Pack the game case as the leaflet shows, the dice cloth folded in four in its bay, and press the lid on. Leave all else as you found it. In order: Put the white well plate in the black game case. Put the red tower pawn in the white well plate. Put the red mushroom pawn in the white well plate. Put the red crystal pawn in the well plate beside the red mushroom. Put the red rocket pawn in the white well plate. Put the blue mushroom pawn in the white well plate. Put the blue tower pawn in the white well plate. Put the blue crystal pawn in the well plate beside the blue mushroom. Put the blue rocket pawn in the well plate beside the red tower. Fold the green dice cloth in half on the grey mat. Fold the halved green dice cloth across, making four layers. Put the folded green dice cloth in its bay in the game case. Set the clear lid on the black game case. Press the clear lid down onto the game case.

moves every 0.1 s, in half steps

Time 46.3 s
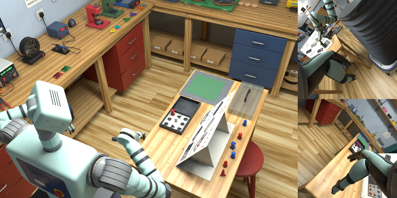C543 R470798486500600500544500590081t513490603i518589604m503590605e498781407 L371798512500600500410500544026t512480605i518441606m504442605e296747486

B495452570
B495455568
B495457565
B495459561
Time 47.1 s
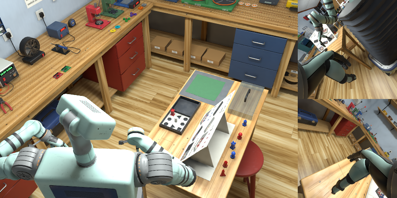C543 R472798489500600500510500599081t513490603i518589604m503590605e527781426 L370798479500600500401500511026t512480605i518441606m504442605e309747423

B496472541
B496476537
B497479532
B497482527
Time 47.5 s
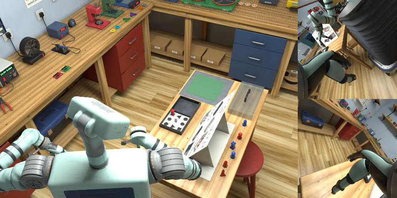C543 R472798490500600500498500600081t513490603i518589604m503590605e534781434 L372798467500600500400500498026t512480605i518441606m504442605e318747406

B498485522
B498488517
B498492512
B499496507
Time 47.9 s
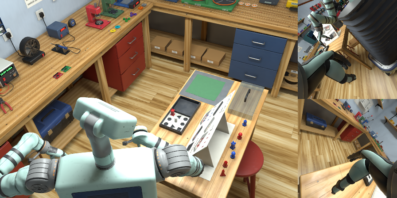C543 R472798490500600500493500600081t513490603i518589604m503590605e537781438 L373798463500600500400500493026t512480605i518441606m504442605e323747398

hold
hold
hold
hold
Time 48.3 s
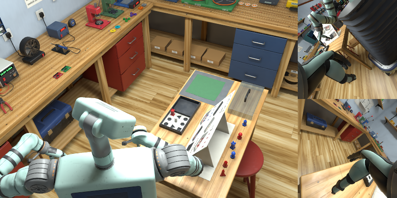C543 R471798490501600500493500600081t513490603i518589604m503590605e537781438 L373799463500600500400500493026t512480605i518441606m504442605e323747397

hold
R504466499t500501500i500499500m500499500
R506432505500502500500t500506501i500494501m500493500
R509408518500504500500t500511501i500489501m500488500
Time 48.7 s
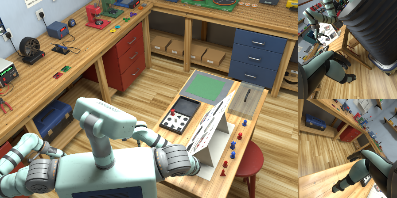C543 R472791491500600500493500600081t513491604i518587605m503588605e534781439 L373798463500600500400500493026t512480605i518441606m504442605e323747397

R513392533500504500500t500515501i500486501m500488500e432494543
R519388548500504500500t500513500i500488500m500488500e426482555
R525394562502506499500t500512500i500489500m500488500e452458572
R528400572502506499500t500512500i500489500m500488500e521416600
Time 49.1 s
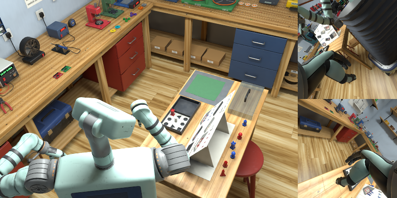C543 R476766504500600500497500600048t513509605i518569605m503570605e521777451 L373799463500600500400500493026t512480605i518441606m504442605e323747397

R534406580502506499500t500506500i500490500m500488500e568384604
R542414587500506500500t500504500i500495500m500495500e568380581
R541420589501506502500t500503500i500496500m500496500e554384560
R539426593501506502500t500503500e534398544
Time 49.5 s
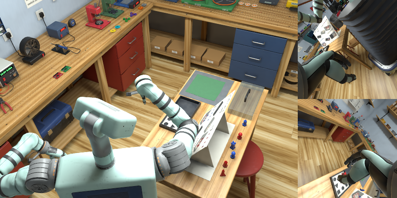C543 R484748524501600499502501600034t513515605i518562606m504562605e534751470 L373798463500600500400500493026t512480605i518441606m504442605e323747397

R540428598503506500500t500501500i500499500m500499500e504422535
R543432598503506500500t500508499i500494499m500497499
R546438599503506500500t500502500i500500499m500499500
R555440597504508502500i500501500
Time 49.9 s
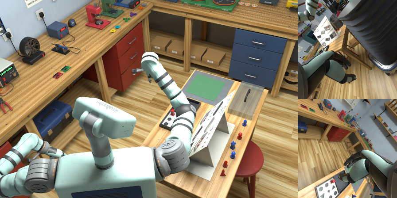C543 R492734547500600498507502600027t513519604i518559605m504560605e531734478 L373798463500600500400500493026t512480605i518441606m504442605e323747397

R564440592506508501500e474434522
R575442584504506499500
R585444574504508499500
R600448557504508499500
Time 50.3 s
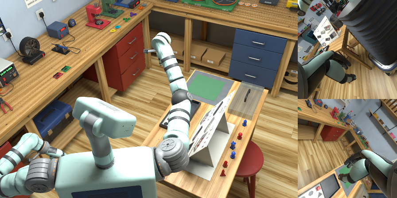C543 R509721565499600498512502599030t513518605i518561605m504560605e526716482 L373798463500600500400500493026t512480605i518441606m504442605e323747397

R611454538503508498500
R621466516505508496500
R627476491505508496500
R626486471503508498500
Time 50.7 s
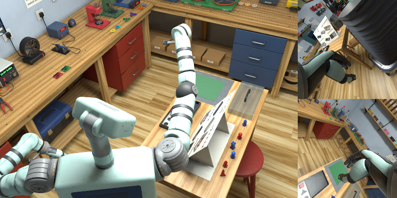C543 R535715568500600499518501598030t513518605i518561605m504560605e531704480 L373798463500600500400500493026t512480605i518441606m504442605e323747397

R621492457502508499500
R619490448500508500500
R614486442500508500500
R608482437500508500500
